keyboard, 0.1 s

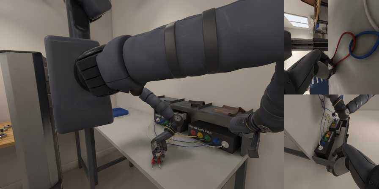R 420 262 516, 68 62 41, -51 0 86, 12, tips 14 28 124, 15 66 125, 7 43 74, -10 40 66, -22 39 60. L 74 419 602, -4 77 -64, 100 1 -6, 0, tips 15 -36 124, 16 -58 125, 6 -44 66, -9 -41 58, -21 -41 52. Base. Camera 432, 0 15 99, 100 2 0

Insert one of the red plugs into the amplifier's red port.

R> s1 L> middle 0 -1 -1 ring 0 -1 -1 little 0 0 -1
